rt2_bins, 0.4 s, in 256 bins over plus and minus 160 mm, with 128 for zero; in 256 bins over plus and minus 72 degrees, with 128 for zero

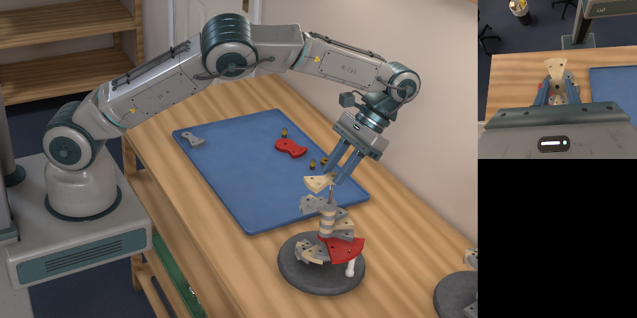R 515 -275 254, -58 -1 -82, -1 100 0, 30. Base. Camera -186 -1152 1024, 40 73 -56, 89 -46 3

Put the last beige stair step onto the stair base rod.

0 128 128 124 128 128 128 206 128 128 128
